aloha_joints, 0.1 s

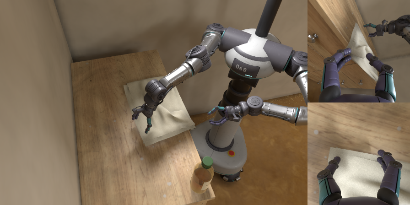R joints 105 -10 -56 40 -124 58 -90, 533 -258 925, 38 -17 -91, -38 -92 2, 67, tips 0 -39 96, 8 39 97, -8 39 97. L joints 86 38 77 123 -2 36 57, 371 -31 940, 62 -74 -24, -27 -50 82, 26, tips 0 19 96, 8 -19 97, -8 -18 97. Torso joints 265. Camera 1003 78 1790, -54 -32 -78, -51 86 0
[1.506, 0.661, 1.352, 2.144, -0.029, 0.621, 0.996, 0.32, 0.000, 0.019, 0.096, 0.008, -0.019, 0.097, -0.008, -0.018, 0.097, 1.833, -0.181, -0.981, 0.696, -2.167, 1.012, -1.578, 0.80, 0.000, -0.039, 0.096, 0.008, 0.039, 0.097, -0.008, 0.039, 0.097, 0.265]

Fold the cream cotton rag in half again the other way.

[1.506, 0.660, 1.352, 2.144, -0.029, 0.621, 0.996, 0.32, 0.000, 0.020, 0.096, 0.008, -0.020, 0.097, -0.008, -0.019, 0.097, 1.815, -0.182, -0.967, 0.722, -2.150, 0.972, -1.609, 0.81, 0.000, -0.040, 0.096, 0.008, 0.039, 0.097, -0.008, 0.039, 0.097, 0.265]
